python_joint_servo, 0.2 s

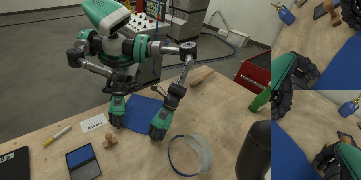R joints 112 -13 -93 61 -117 71 -114, 583 222 17, 5 2 -100, 97 23 6, 34, tips 15 24 124, 21 73 125, 4 73 125, -12 71 122, -28 73 109. L joints -32 108 42 90 112 -46 -15, 599 393 17, 5 -2 -100, -92 38 -5, 35, tips 14 -23 124, 21 -73 125, 4 -73 125, -12 -71 122, -28 -73 109. Torso joints 156. Camera 991 409 624, -72 -20 -67, -27 96 -1
right.servo_j([1.953, -0.230, -1.615, 1.056, -2.047, 1.244, -1.982])
right.gripper.move(0.034)
right.move_thumb(0.015, 0.024, 0.124)
right.move_index(0.021, 0.073, 0.125)
right.move_middle(0.004, 0.073, 0.125)
right.move_ring(-0.012, 0.071, 0.122)
right.move_little(-0.028, 0.073, 0.109)
left.servo_j([-0.550, 1.892, 0.737, 1.567, 1.958, -0.807, -0.254])
left.gripper.move(0.035)
left.move_thumb(0.014, -0.023, 0.124)
left.move_index(0.021, -0.073, 0.125)
left.move_middle(0.004, -0.073, 0.125)
left.move_ring(-0.012, -0.071, 0.122)
left.move_little(-0.028, -0.073, 0.109)
torso.move(0.156)

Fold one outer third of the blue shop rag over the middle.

right.servo_j([1.954, -0.221, -1.620, 1.082, -2.052, 1.249, -1.963])
right.gripper.move(0.021)
right.move_thumb(0.015, 0.027, 0.124)
right.move_index(0.021, 0.067, 0.125)
right.move_middle(0.004, 0.068, 0.125)
right.move_ring(-0.012, 0.067, 0.122)
right.move_little(-0.028, 0.069, 0.109)
left.servo_j([-0.539, 1.870, 0.732, 1.581, 1.947, -0.815, -0.256])
left.gripper.move(0.022)
left.move_thumb(0.015, -0.026, 0.124)
left.move_index(0.021, -0.065, 0.125)
left.move_middle(0.004, -0.062, 0.125)
left.move_ring(-0.012, -0.067, 0.122)
left.move_little(-0.027, -0.068, 0.109)
